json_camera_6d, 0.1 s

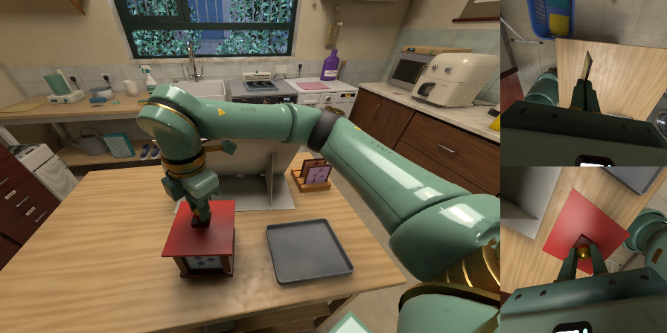R -110 95 382, 0 79 62, 75 41 -52, 25. L -582 95 254, 0 78 62, -1 -62 78, 3. Base. Head -31 38. Camera 500, 0 -79 -62
{"right": {"position": [-0.110, 0.095, 0.382], "rotation": [0.661, -0.464, 0.590, 0.751, 0.410, -0.518], "gripper": 0.025}, "left": {"position": [-0.582, 0.095, 0.254], "rotation": [-1.000, 0.007, -0.012, -0.013, -0.621, 0.784], "gripper": 0.003}, "base": [0.000, 0.000, 0.000], "head": [-0.539, 0.665]}

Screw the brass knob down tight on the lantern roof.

{"right": {"position": [-0.110, 0.095, 0.382], "rotation": [0.935, -0.214, 0.282, 0.354, 0.573, -0.739], "gripper": 0.000}, "left": {"position": [-0.581, 0.095, 0.254], "rotation": [-1.000, 0.006, -0.012, -0.014, -0.621, 0.784], "gripper": 0.000}, "base": [0.000, 0.000, 0.000], "head": [-0.539, 0.665]}
